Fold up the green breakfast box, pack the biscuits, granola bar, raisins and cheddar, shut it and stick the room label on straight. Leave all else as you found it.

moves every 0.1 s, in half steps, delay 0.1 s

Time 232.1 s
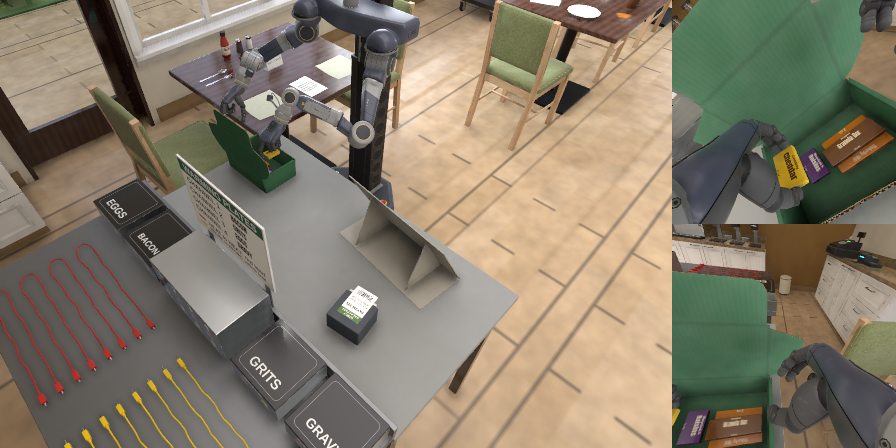C547 R397762638518584449405502470041t515519624i523575625m506575625r489540566l478539559e411757743 L433785605501600501572499569053t515489625i524421625m507421625r490457556l478458551e524760605

R412480511459518480500t500505500m500496500 L492584494t501481498
R406494497463508486500t500504500i500495500m500495500 L501566496
R412506486469498491500i500498500m500499500 L501548498t500485498i499508499m499506499
R424508483474494494500t501512497i500494498m500494498r500500498l501501499 L503526500t500494500i500503500m500502500
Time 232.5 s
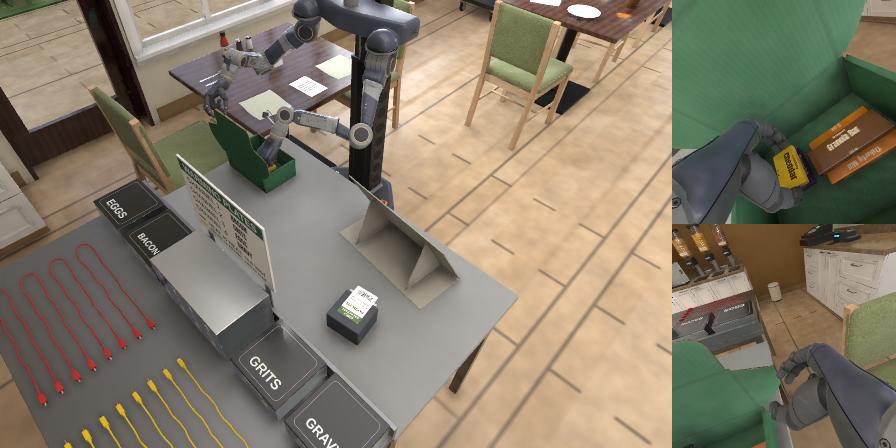C547 R380758639521566428403508479031t515524624i523570625m506570625r490540566l478539559e416762747 L431800604501600500572499570053t515489625i524421625m507421625r490457556l478458551e526764609

R443506485480496497500t500502500i500499500m500499500r499500500l501500500e495498493 L503508500t500501500i500499500m500499500
R469504491488498498500t501508498i500496499m500496499r500500499l500500499 Lt500502500i500498500m500498500
Rt499495501i500502501m500502501r500500501l500500501 Lt501503500i500497500m500497500
Rl500500501 L503492500t500504500i500496500m500496500e498492493
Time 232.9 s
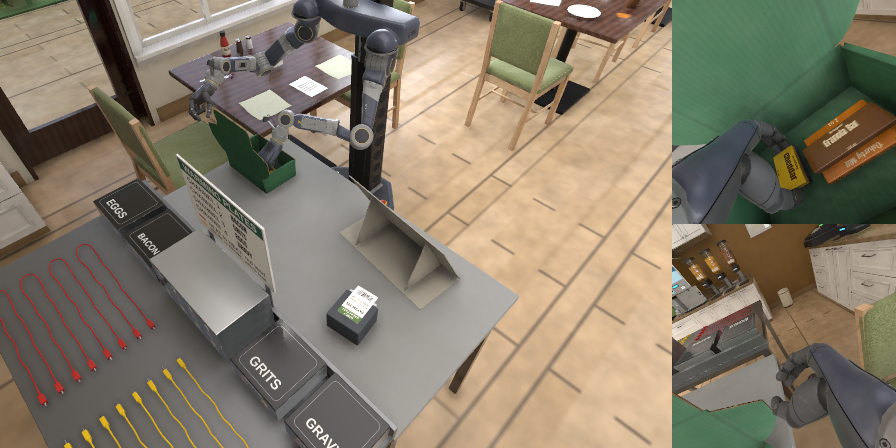C547 R367759636526554420404509475021t515530623i523566625m506566624r490540565l479539559e415762746 L430804604500600500572500570056t515491625i524419625m507419625r490457556l478458551e527766610

Rm500502501 L503484500t500504500i500494500m500494500r500501504l501502502e496488492
L504464501t500502500l500502505e495486491
L508440506r500503504l500502505e490482487
L513410506500498503500r500501505e489474478
